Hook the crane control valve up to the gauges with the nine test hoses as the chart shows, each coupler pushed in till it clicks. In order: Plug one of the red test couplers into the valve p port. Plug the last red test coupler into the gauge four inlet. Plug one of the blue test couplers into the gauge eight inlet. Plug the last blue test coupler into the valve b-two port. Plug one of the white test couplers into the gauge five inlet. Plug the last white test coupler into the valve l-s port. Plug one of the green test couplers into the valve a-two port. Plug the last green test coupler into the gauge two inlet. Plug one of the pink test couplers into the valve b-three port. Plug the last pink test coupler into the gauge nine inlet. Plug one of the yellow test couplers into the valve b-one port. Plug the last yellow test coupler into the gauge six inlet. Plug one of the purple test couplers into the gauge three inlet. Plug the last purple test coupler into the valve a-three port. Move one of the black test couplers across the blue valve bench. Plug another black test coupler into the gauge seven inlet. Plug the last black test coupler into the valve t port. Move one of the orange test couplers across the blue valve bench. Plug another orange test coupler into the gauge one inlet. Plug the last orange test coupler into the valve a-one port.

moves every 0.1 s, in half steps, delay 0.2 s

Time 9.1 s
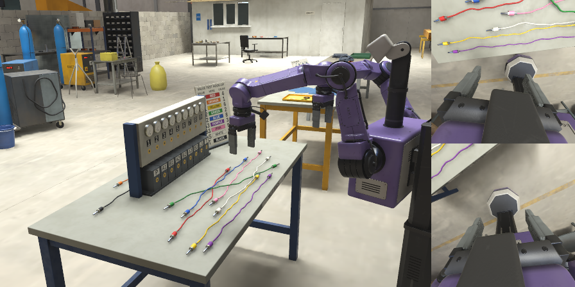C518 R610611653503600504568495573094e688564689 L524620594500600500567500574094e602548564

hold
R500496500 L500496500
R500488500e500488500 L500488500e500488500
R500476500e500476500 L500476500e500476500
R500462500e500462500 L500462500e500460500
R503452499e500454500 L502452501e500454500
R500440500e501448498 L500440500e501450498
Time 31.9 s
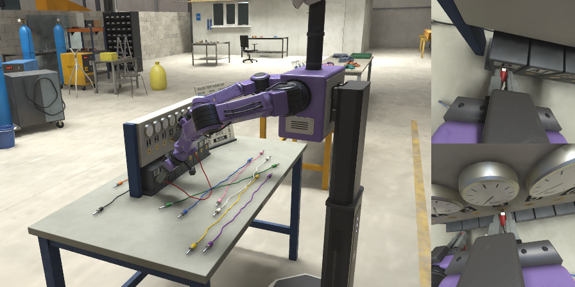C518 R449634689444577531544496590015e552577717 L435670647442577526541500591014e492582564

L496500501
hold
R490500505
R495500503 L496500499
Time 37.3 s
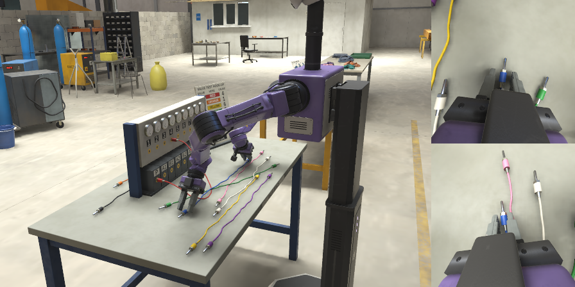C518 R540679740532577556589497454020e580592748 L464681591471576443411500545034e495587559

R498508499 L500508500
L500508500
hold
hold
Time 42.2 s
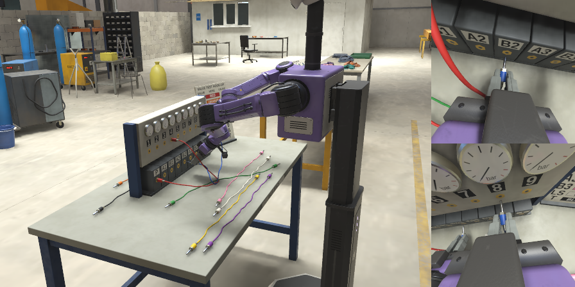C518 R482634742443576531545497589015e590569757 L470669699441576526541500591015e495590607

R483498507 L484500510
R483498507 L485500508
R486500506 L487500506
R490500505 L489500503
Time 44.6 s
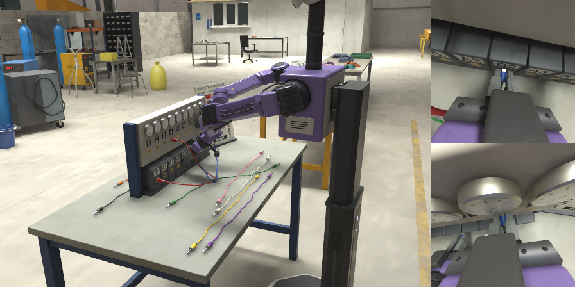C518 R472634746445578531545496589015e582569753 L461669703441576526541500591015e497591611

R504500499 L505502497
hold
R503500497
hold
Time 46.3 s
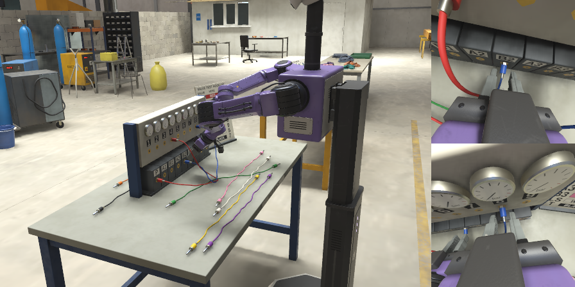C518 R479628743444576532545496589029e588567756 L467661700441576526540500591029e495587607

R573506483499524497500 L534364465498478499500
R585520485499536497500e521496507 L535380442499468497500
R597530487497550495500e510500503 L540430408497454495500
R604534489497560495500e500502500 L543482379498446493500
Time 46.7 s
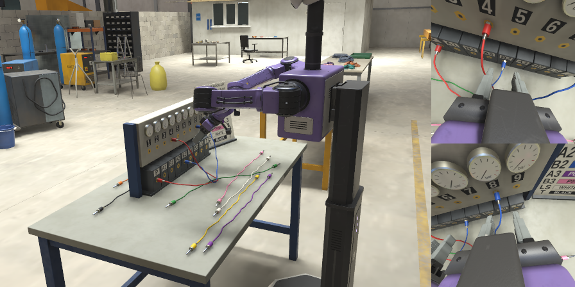C518 R492625739447577537554496584043e596563759 L475638695439576521532499595043e491573603

R606538492496568494500e490500497 L544522363498440493500
R605540494495570496500e489502496 L542538358498438493500
R602542495495570496500e487506496 L540542357498436493500
R602542495495570496500e490510499 L542542358498436493500
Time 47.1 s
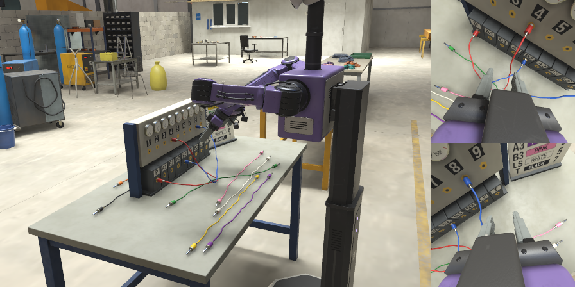C518 R509630738463578549577497564043e597563759 L481633676438578504505499600043e490565597

R604542496493570496500 L542542356500438494500
R604542496493570496500 L542542356500438494500
R604548498493570496500 L540548355502438492500e499536418
R600556496494568498500 L541556360502438492500e507546408
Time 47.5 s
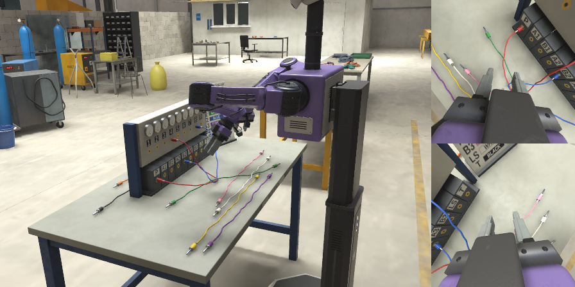C518 R530639738490582557598497520043e596564759 L488641647446581479463499593043e489566587

R595568499494568500500 L538568367504438493500
R589580499494568500500 L536580375504438495500
R582590501491566501500 L533588385504440495500
R571590502493560502500 L529590398504446495500
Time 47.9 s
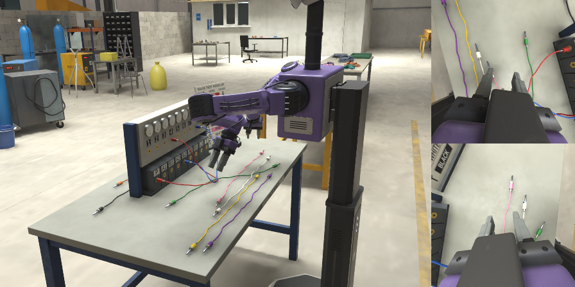C518 R548649738515584552597497478043e598570760 L495652621461584463431499572043e490574571

R554576501495546503500 L521576423504458495500
R536554499496532501500e523538501 L513556445503472497500
R519530500497518501500 L507530473503484499500
L504514489
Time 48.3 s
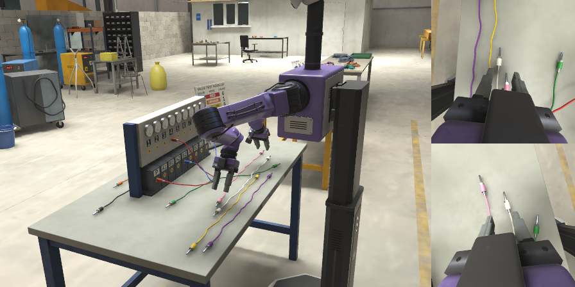C518 R560663739529586542585496448043e603580761 L500666604475586455413500549043e495583556

R502502501
hold
hold
R504508506503494497491 L497506495495500503491
R509516511508490494500 L493516489491500503500
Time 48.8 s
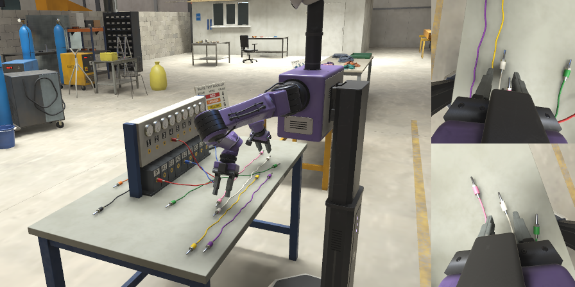C518 R563667739532586539581496441043e604583761 L501670600479587455409500542043e496585553

R516530522513484492500 L490528480485498508500
R519538527518480491500 L487536475480498508500
R519542527518480489500 L488542473480496508500e494524532
R516540522516482490500 L490540480483498507500e497528528
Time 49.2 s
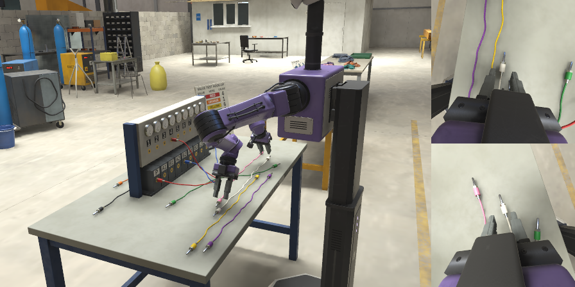C518 R564669740532584543583496444034e603584760 L500672599478585452409500542034e495586556

R510536514510488495500 L494538487490498505500
R506532506 L498532493
R504522501 L499522497
R500510500
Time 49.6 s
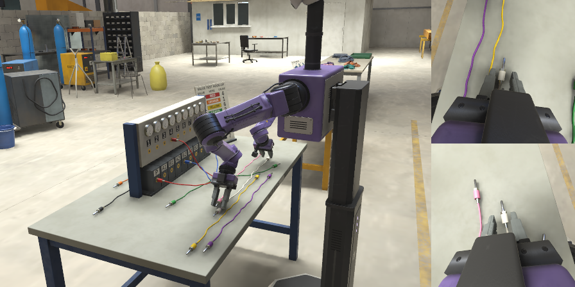C518 R567677744532577555589496455034e599586759 L498680594474577441409500540034e495590561

L500502500
hold
R500500500500500500466 L500500500500500500466
L500500500
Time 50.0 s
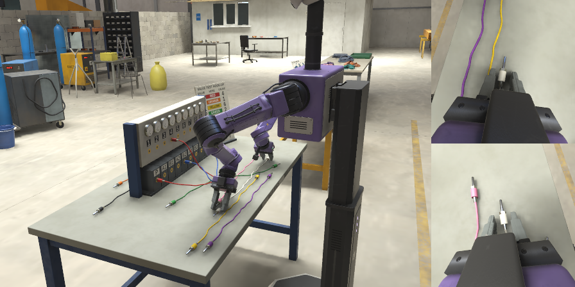C518 R567680745531577556589496455034e598588758 L498683594474576441408500540034e495592562

hold
hold
hold
hold
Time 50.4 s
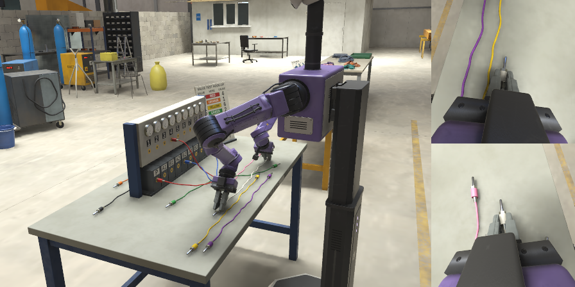C518 R567680745531577556589496455015e598588758 L498683594474576441408500540015e495592562

R499478497500496500500 L501478504500506500500
R495454496500488500500 L501452511500512500500
R477420499501478503500e512450514 L492420531500522500500
R460402502501468503500e510438514 L482400551500532500500
R434394510501458504500e511432512 L466394579500542500500
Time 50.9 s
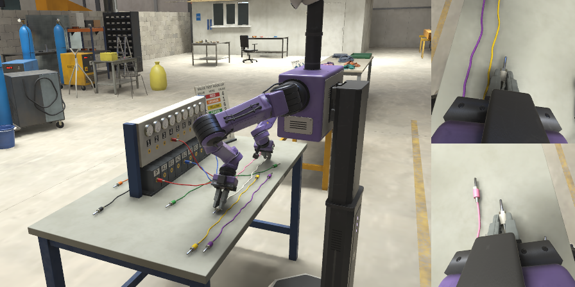C518 R566676744529577557591497458015e599586759 L498679595472577442410500543015e494590561

R417398515503452505500e508432509 L455396595497548501500
R407402521503450505500e515440507 L447400605497550501500e485456539
R405404522502450507500 L446402609497550501500e486436550
R407406521500450506500 L448410609500550500500
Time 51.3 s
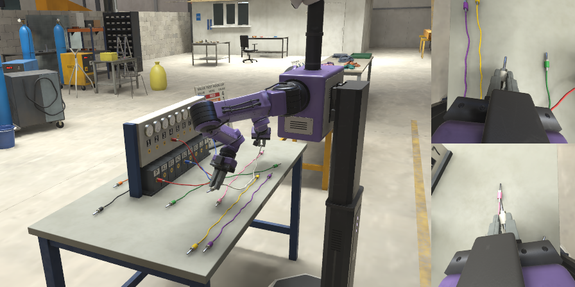C518 R556658745513577562598499481015e601574761 L492661608459577450423500563015e491578567

R410414517499450508500 L452416611500550500500
R415426517499450510500 L459428615500550500500
R418438513499450510500 L464438619502550501500
R423450511496450511500 L472452621502552501500
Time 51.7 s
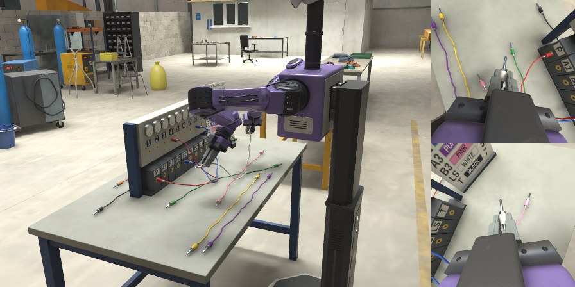C518 R539642749490577563599503512015e606565762 L483644628446576465446501584015e489567576

R427462506494450511500 L480462622502552501500
R430472503494450513500 L485470623500550500500e501502549
R430478501492450512500 L487476626500550500500e502508547
R432480503492450512500 L486478628502550501500
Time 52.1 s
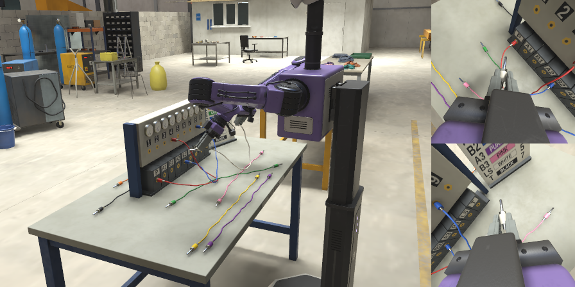C518 R524632751467577554590509542015e613563763 L478635651438576484475501597015e489562585

R430480503491450510500 L484480627502552501500
R430488501491450510500 L484482627503550499500
R432502497489450509500 L484486623503550499500
R439546487487458508500e479526501 L480498603503542499500
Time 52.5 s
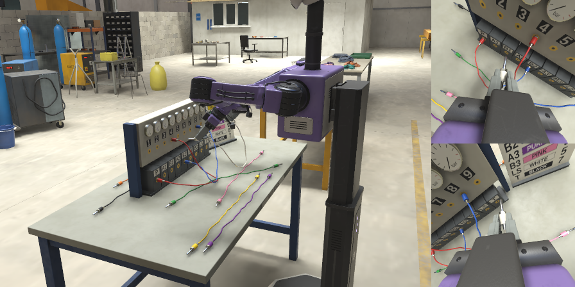C518 R511628751447576537572517567015e617565763 L476630675435576503506501600015e490563594

R448590479487466508500e463542498 L475510578502534501500e502532520
R460630468489478507500e449556496 L471520550502524501500e499534508
R467642464492484506500e444566490 L471528533502518501500
R469638460492490504500e438570484 L465530522
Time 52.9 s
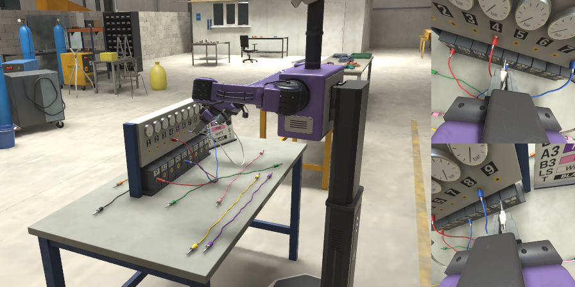C518 R500633749436575516550525583015e614568763 L473629695439577520532501595015e491565601

R466624462e440574478 L464532520500506500500
R466598468496498501500 L467528517
R472570476 L475524513
R483538486 L486514506
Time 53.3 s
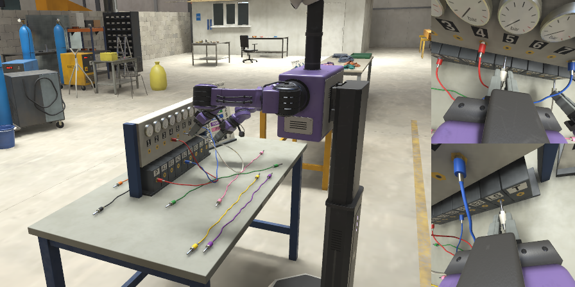C518 R493657743433574507543530585015e603580761 L467634700441576526540501592015e491571603

R496516492500500500500 L494506500
R503504497
hold
hold
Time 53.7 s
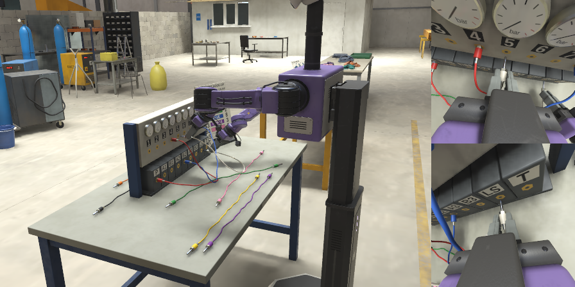C518 R489667740433574506542531585015e597586758 L464637702441576526541501591015e492573604

hold
R492500504 L493500502503500499500
R487500506 L486500504
R483500507 L483500507
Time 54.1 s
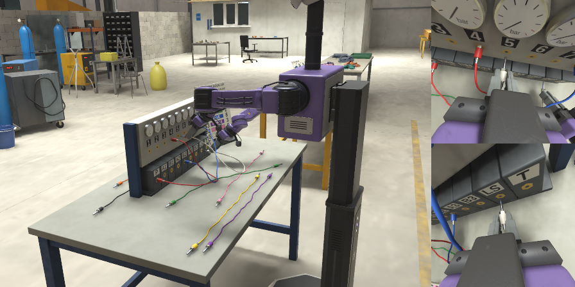C518 R489667740433574506542531585015e597586758 L464637702441576526541501591015e492573604

R483502507 L482500509
R483500507 L482500509
R486500506 L485500508
R491500503 L491500503
